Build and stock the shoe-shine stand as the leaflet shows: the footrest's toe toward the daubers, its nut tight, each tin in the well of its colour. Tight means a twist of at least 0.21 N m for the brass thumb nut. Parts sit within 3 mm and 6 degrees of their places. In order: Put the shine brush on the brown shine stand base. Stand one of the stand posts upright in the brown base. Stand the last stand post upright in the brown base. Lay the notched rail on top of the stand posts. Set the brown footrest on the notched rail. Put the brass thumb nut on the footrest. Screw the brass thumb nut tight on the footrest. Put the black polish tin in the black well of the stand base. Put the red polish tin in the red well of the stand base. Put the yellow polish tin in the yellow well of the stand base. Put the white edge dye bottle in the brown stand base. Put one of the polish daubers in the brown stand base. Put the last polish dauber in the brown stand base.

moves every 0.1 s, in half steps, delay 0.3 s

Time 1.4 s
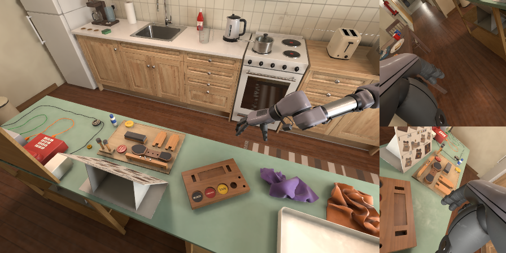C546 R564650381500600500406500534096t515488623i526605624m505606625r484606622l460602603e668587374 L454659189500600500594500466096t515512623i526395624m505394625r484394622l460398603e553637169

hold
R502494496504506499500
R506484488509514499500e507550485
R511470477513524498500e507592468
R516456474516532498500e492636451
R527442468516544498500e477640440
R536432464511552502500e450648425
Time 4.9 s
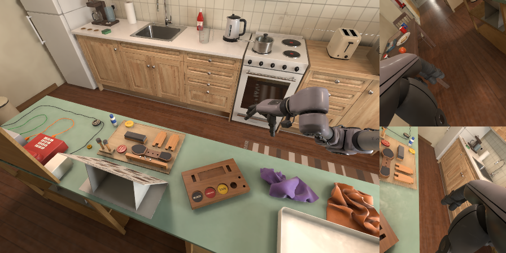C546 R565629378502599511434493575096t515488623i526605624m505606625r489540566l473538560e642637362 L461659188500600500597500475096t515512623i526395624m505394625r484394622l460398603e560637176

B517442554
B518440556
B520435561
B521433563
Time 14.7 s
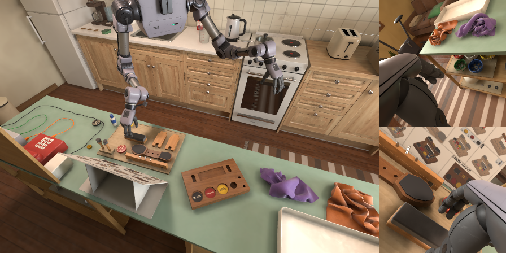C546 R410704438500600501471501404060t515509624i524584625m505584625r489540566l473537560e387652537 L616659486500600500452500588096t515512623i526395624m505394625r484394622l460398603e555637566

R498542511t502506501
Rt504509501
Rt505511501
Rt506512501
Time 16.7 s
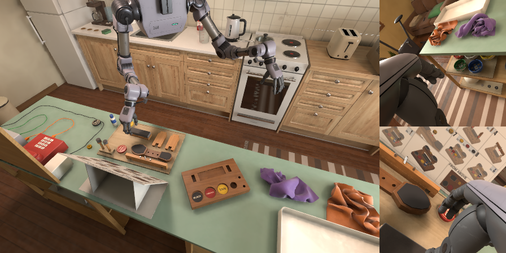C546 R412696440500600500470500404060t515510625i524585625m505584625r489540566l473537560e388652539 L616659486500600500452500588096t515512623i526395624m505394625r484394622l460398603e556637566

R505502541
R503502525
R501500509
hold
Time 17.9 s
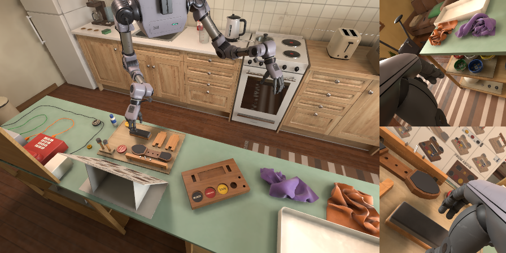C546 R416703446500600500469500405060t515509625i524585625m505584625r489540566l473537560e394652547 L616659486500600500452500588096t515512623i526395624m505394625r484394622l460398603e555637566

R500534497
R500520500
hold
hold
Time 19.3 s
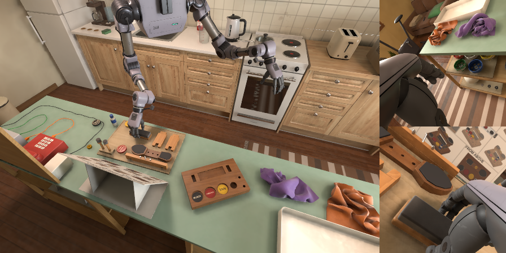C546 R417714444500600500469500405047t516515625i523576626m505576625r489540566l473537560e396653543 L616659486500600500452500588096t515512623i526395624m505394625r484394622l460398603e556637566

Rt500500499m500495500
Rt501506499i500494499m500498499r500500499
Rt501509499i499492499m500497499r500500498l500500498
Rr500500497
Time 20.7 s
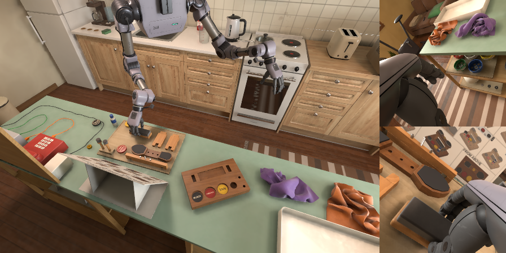C546 R417709443500600500469500405036t515520624i523570626m505570625r488541560l473538554e396653542 L616659486500600500452500588096t515512623i526395624m505394625r484394622l460398603e556637566

R493446409500484500500
R495450412500486500500t502521495i499488497m500491497r500501499l500500499
R495454422500488500500t503522495i499488497m500490497r500500498
R496458429500488500500t503523494i499487497m500490496
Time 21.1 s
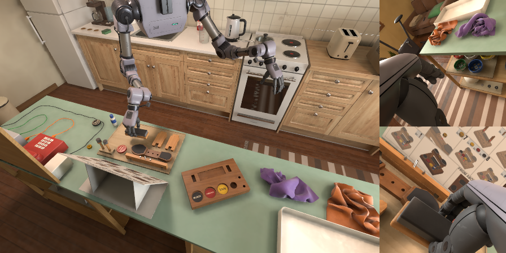C546 R416697428500600500477500403035t514520624i522570626m505570625r488542559l472539553e391653525 L616659486500600500452500588096t515512623i526395624m505394625r484394622l460398603e556637566

R494462437500490500500t503524494m500489496l500501499
R496468451500492500500t503526493i499486496r500501499
R498480470
R499492488498498501500
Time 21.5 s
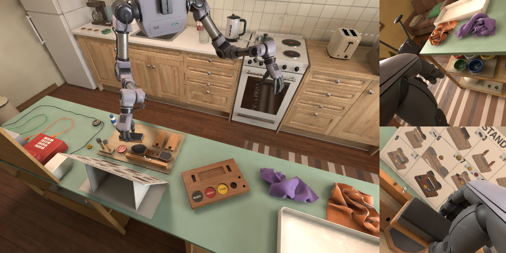C546 R415689413500600500485500401035t514520624i522569626m505570625r488542557l472539552e389651513 L616659486500600500452500588096t515512623i526395624m505394625r484394622l460398603e556637566

hold
hold
B501500501
B506501509
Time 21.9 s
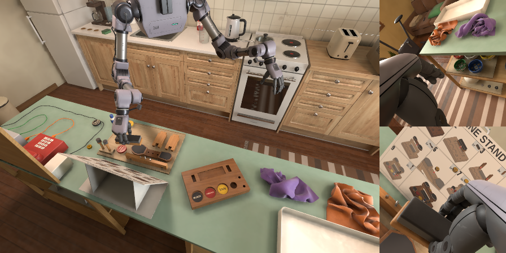C546 R415685406500600500489500401035t514520624i522569626m505570625r488543556l472540552e388649506 L616659486500600500452500588096t515512623i526395624m505394625r484394622l460398603e555637566

B516503523
B527506540
R505498496 B536509555
B543511565
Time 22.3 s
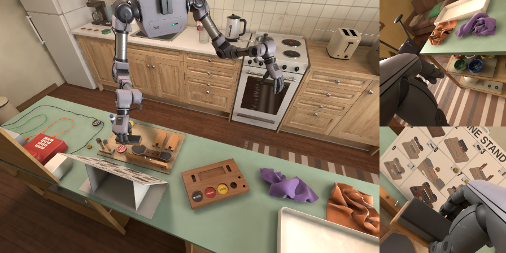C546 R418685405500600500490500400035t514520624i522569626m505570625r488543556l472540552e391650503 L618660488500600500450500587096t515512623i526395624m505394625r484394622l460398603e557637567

B547512570
B548513572
B545512569
B539510560
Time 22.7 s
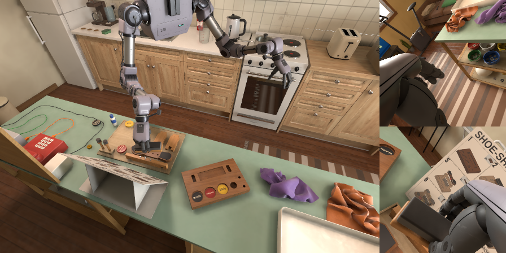C546 R449685392500600500504500400035t514520624i522569626m505570625r488543556l472540552e408650487 L636659501500600500439500579096t515512623i526395624m505394625r484394622l460398603e564637571

B531507548
B522505534
B511502516
hold
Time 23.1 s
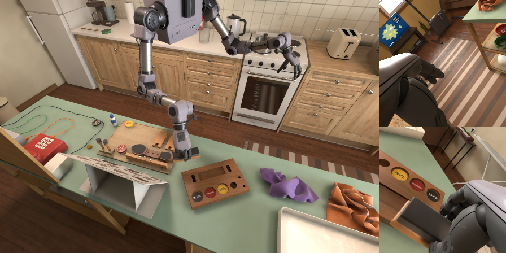C546 R497685381500600500523500403035t514520624i522569626m505570625r488543556l472540552e438650467 L659659525500600500425500566096t515512623i526395624m505394625r484394622l460398603e575637580

hold
hold
hold
hold
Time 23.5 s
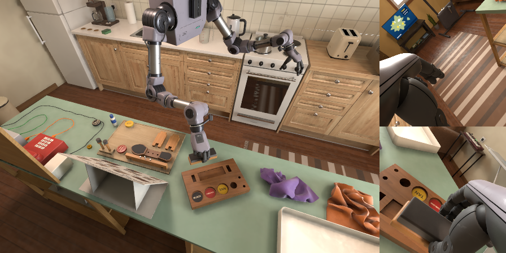C546 R512685380500600500529500404035t514520624i522569626m505570625r488543556l472540552e448650461 L665659533500600500421500561096t515512623i526395624m505394625r484394622l460398603e578637583

R511514495
R522530486
R533542481498500501500
R538548477
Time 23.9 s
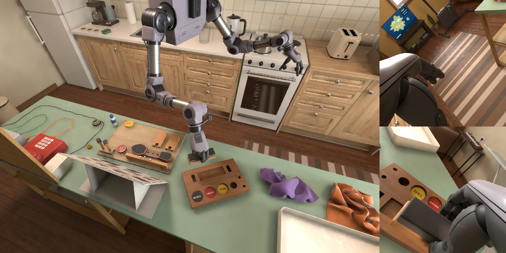C546 R512685380500600500529500404035t514520624i522569626m505570625r488543556l472540552e449650461 L665659533500600500421500561096t515512623i526395624m505394625r484394622l460398603e577637582

R541552478
R539548479
R533542481
R525538484497500500500
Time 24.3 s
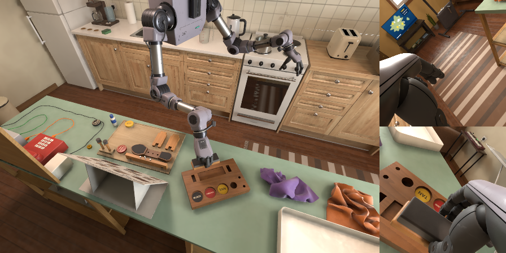C546 R519694376499600500529500404035t514520624i522569626m505570625r488543556l472540552e459650461 L665659533500600500421500561096t515512623i526395624m505394625r484394622l460398603e577637582

R517532490
R508528497
R503516498
hold
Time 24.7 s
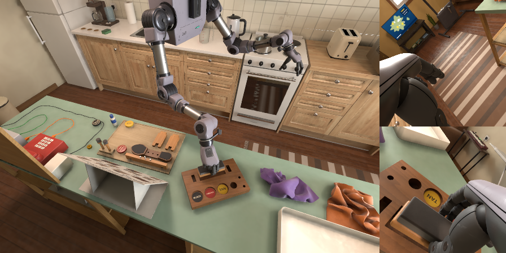C546 R525703372499600499529499404035t514520624i522569625m505570625r488543556l472540552e467649459 L665659533500600500421500561096t515512623i526395624m505394625r484394622l460398603e577637582

hold
hold
hold
hold
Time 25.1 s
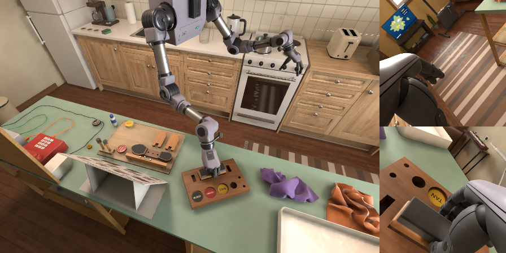C546 R526706372499600498529499404035t514520624i522569625m505570625r488543556l472540552e468648459 L665659533500600500421500561096t515512623i526395624m505394625r484394622l460398603e577637582

hold
R497498500
hold
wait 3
R500502500501502502500
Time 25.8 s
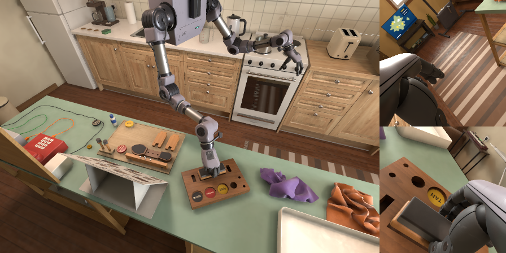C546 R525706372499600498529499404035t514520624i522569625m505570625r488543556l472540552e468648459 L665659533500600500421500561096t515512623i526395624m505394625r484394622l460398603e577637582

R500504500
R501506502
R500508500498500501500
R500510500
R500510500
R500510500
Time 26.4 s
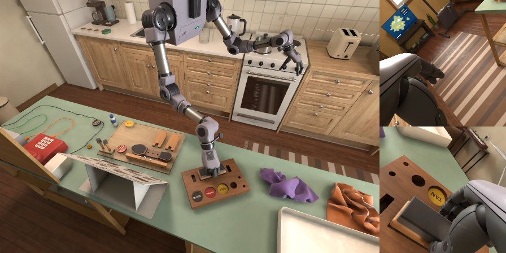C546 R525707372498600499529499404035t514520624i522569625m505570625r488543556l472540552e469648459 L665659533500600500421500561096t515512623i526395624m505394625r484394622l460398603e577637582

R500508500
hold
R501502502
hold
